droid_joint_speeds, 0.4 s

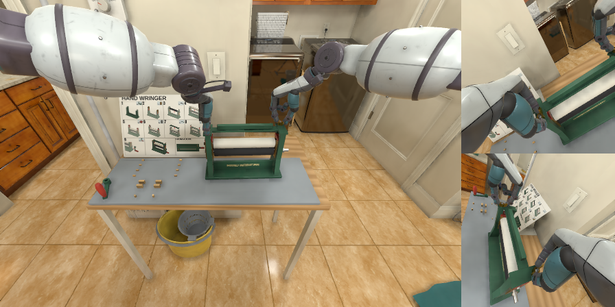R joints 132 50 -108 85 110 -50 -16, 848 -249 256, -1 1 -100, 71 71 0, 4, tips 20 40 153, 24 75 154, 9 54 91. L joints 140 31 -115 100 71 -59 74, 810 35 253, 0 0 -100, -100 6 0, 7, tips 25 -38 153, 23 -77 155, 9 -55 92. Torso joints 444. Base. Head -4 38. Camera 219 -6 592, 79 -6 -62, -8 -100 0

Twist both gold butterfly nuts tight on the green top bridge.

[0.18, 0.00, -0.22, 0.21, -0.56, 0.12, 1.07, 1.00, -0.002, -0.007, 0.003, -0.001, 0.007, 0.002, 0.000, 0.000, -0.011, -0.07, 0.11, 0.08, -0.06, 0.23, 0.32, -0.84, 1.00, 0.003, -0.023, -0.007, 0.004, 0.022, -0.008, 0.000, -0.001, -0.013, -0.001, 0.000, 0.000, 0.000, 0.00, 0.00]
